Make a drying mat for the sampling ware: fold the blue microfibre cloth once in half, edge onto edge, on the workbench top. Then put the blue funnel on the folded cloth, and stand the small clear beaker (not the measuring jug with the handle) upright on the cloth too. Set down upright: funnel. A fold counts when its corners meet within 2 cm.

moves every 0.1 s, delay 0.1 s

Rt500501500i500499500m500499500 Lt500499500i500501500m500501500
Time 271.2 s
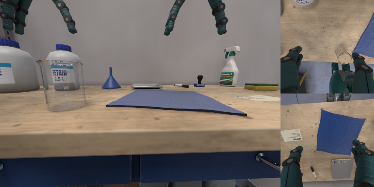C510 R537469318500600500400500498126t500425646i512574647m488574647e598424277 L434469317500600500600500503126t500575645i512426647m488426647e386427263

R500501498t500509500i500491500m500491500 L503500499500495500500t500491500i500509500m500509500
R500502495500501500500t500512500i500488500m500488500 L509501498500488500500t500488500i500512500m500512500
R500504491500502500500t500511500i500489500m500489500 L516502496500479500500t500489500i500511500m500511500
R500506487500503500500t500508499i500490499m500490499 L522503494500471500500t500492500i500511500m500511500
R500508485500503500500t500507500i500489500m500489500 L525505493500466500500t500493500i500511500m500511500
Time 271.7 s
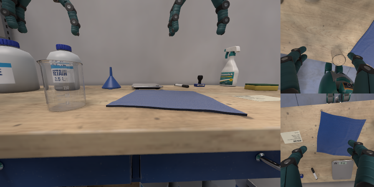C510 R537471315500600500400500500107t500437646i512561647m488561647e599425277 L439469316500600500596500527107t500563646i512439647m488439647e388426263

R500509484500503500500t500506500i500489500m500489500 L528506493500463500500t500494500i500511500m500511500e513489504
R500510483500503500500t500506500i500488500m500488500 L529507493500460500500t500494500i500511500m500511500e513492507
R500511484500504500500t500507500i500489500m500489500 L529508492500460500500t500494500i500511500m500511500e513496509
R499511485500504500500t500508500i500489500m500489500 L528509493500460499500t500493500i500511500m500511500e512500511
R499512485500503500500t500508500i500488500m500488500 L528510493500460499500t500492500i500511500m500511500e513499511
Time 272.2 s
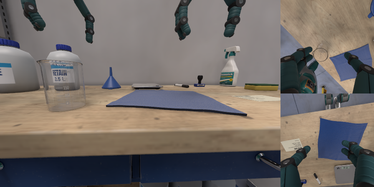C510 R537476307500600500400500506080t500447646i512544647m488544647e603425274 L454473312499600500555500583081t500553646i512455647m488455647e394422267

R500512485500503500500t500509500i500488500m500488500 L528510493500460500500t500491500i500512500m500512500e514497511
R500513486500504500500t500509500i500488500m500488500 L527511492500460500500t500491500i500512500m500512500e515499512
R500514487500504500500t500509500i500495500m500495500 L527512493500459499500t500491500i500511500m500511500
R500515487500503500500t500510500i500495500m500495500 L526514494500459499500t500491500i500506500m500506500
R500515488500503500500t500512500i500496500m500496500 L526514494500460500500t500489500i500504500m500504500e518499511
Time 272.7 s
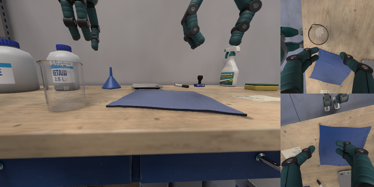C510 R537483299500600500401500513053t500460646i512530647m488530647e606426272 L470479308500600500483500599052t500541646i512471647m488471647e402421273

R500515489500504501500t500508500i500499500m500499500 L526515493500460500500t500488500
R499516491499504501500t500507498i500492498m500492498 L524517494500460499500t500496499i500504499m500504499
R499517492500503500500t500504500i500498500m500498500 L523518494500460499500t500490497i500509498m500509498
R500518493500503500500t500507499i500495499m500495499e501501500 L522520494500460500500t500497500i500500499m500500499
R500518494500503500500t500513497i500492498m500492498 L521522495500460500500i500498500m500498500
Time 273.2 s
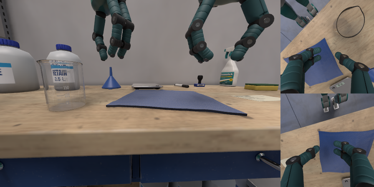C510 R536492293500600500402500519036t500472645i512524646m488524646e608428272 L483488304500600500420500560032t500527645i512478646m488478646e413419277

R500518495500503500500t500500501i500502500m500502500 L518523496500468499500t500501501
R500518497t500496501i500504501m500504501 L513523496500480499500
R500514499 L509520497500490500500
R500510499 L506516498
R500507499t500499500 L503510499
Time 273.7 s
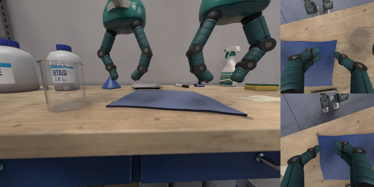C510 R537501291500600500403500522035t500473645i512526647m488526647e608430273 L491500302499600500403499523035t500527646i512475646m488475646e423418281

L501505500
hold
hold
R500502500 L500501500
R499512500 L499511499500499499500
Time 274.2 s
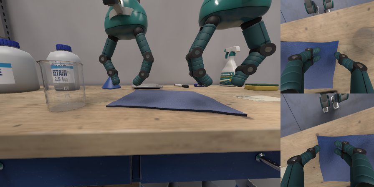C510 R537502291500600500403500522036t500473645i512526647m488526647e608431274 L491502302500600500403500523035t500527646i512475646m488475646e424419282

R499522500500499500500 L497522498
R499526500 L497526498500499500500e504506505
R500524500e497506506 L499525499
R500519500 L500519499500499500500
R500513500 L500514499
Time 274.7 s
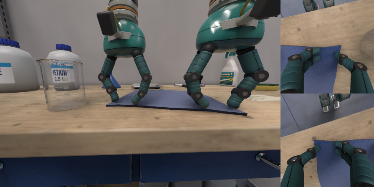C510 R536513291500600500402500522036t500473645i512526647m488526647e607434277 L491513301500600500402500521035t500527645i512475646m488475646e425422284

R500508500500499500500 L499510499i500499501m500499501
Rt500501500 L499510500
Lt500498500i500500501m500500501
R501508501499500500500m500501501 Lt500495499i500503500m500503500
Rt500505499i500498500m500497500 Lt500491498i500505499m500505499
R499507501t500511497i500492498m500492498 L500508500t500485496i500510498m500510498
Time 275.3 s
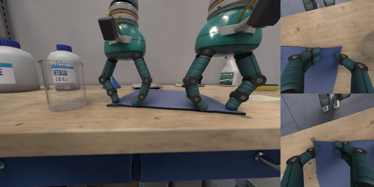C510 R536514292500600501402500521036t500472645i512525646m488525646e607435278 L491514302501600501402500521034t500527644i512476645m488476646e426422285

R498506501t500519494i500486496m500486496 L500506499t500480493i500515496m500515496
R498505501t500523492i500482495m500482495 L501505499t500481493i500517496m500517496
R499504501t500518493i500483495m500483495 L500504500t500486495i500516496m500515496
R500503500t500512495i500485496m500484495 L500503500t500492498i500514497m500512497
R500503500t500508498i500488497m500485496 L500503500m500512497
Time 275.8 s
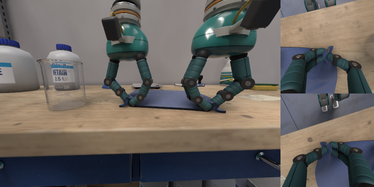C510 R536514295499600501402499520002t500494638i512513642m488513643e607434283 L494514304501600500402501520003t500506639i512487643m488487643e429422288

R499502500 L501503500t500493498
R499502500t500509497i500489497 L501503500t500490496i500511496m500512496
R499502500t500511495i500488496m500487496 L501503499t500488495i500512496m500513496
R498503501i500488496m500487496 L502503499t500487494i500512496
R498503501t500513494i500487496m500487495 L502503499i500513496m500512496
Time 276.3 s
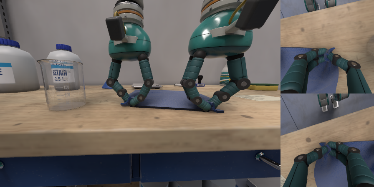C510 R533515292500600501402500521000t500493640i512509643m488509643e604434280 L494514301501600500402501521000t500508641i512491643m488491643e428422285

R498503501m500487495 L502503499t500485493m500512496
R497503501 L503503500i500513495m500512495
R497503501t500515493i500488495m500487495 L503503500t500484492m500513495
hold
Ri500487495 L501504500
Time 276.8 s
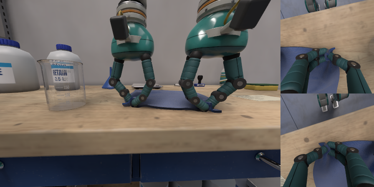C510 R532515292500600500402500521000t500492641i512508644m488507644e602434281 L495514300500600500402500521000t500508642i512492644m488493644e429422286

Rm500487494
R499503500t500516492 L500503500
R499499500i500487494 L500500500
R500495500 L501495500
R500489500m500486494 L501489500i500513494
R500485500i500486494 L500484500t500483491i500514494m500513494
R500489500 L500489499
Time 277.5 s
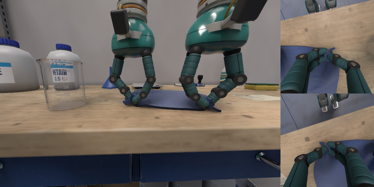C510 R534512296500600500402500520000t500492642i512508644m488508644e605433284 L497511303500600500402500520000t500508642i512492644m488492644e431421287

Rt500517491m500485493
Lm500514494
hold
Ri500485493 L500500500
R500498500 L500498500
R499490501 L499490501t500482491
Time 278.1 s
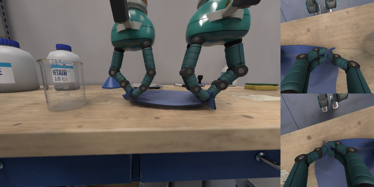C510 R534509296500600500402500520000t500493642i512508645m488507645e605432284 L497508303500600500402500520000t500508642i512492644m488493644e430420287

R498480501e499489494 L498480502
R497469502 L497469503
R495461503 L495460504500501500500i500515493
R493455505500501500500 L492455505t500482490m500515493
R490451506 L491451507
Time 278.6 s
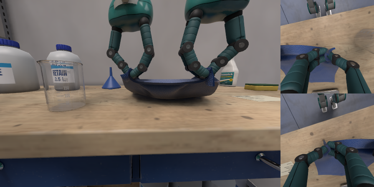C510 R530497293500600500402500521000t500492642i512508645m488507645e602428277 L494496301500600500402500521000t500508643i512492645m488492645e425417280

R488451508 L489451509
R487451509 L487451510e490497494
R485453511e480489505 L485453512500501500500e492500497
R483455514e476489506 L484455515e494503500
R483460517499501500500e473488506 L483459518e498502501
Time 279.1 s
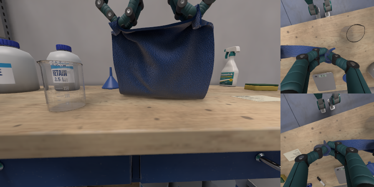C510 R524470298500600501402500522000t500493642i512508645m488507645e595420276 L487470307500600500402500522000t500508643i512492645m488492645e419413275

R483465518 L483465520
R485476519 L486476519
R489487517 L489487517500501501500
R494495510 L494495511
R498499504 Li500516493
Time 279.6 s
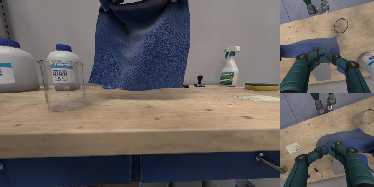C510 R516454308500600500403500523000t500493642i512508645m488507645e582416280 L479453316500600500403501523000t500508643i512492645m488492645e419414276

hold
hold
hold
hold
hold
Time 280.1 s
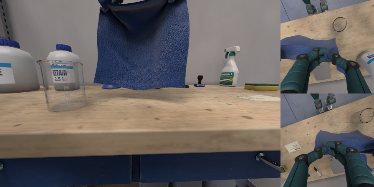C510 R515453309500600500403500523000t500493642i512508645m488507645e581416280 L479453317500600500403500523000t500508643i512492645m488492645e420414276

L500500500
hold
hold
hold
hold
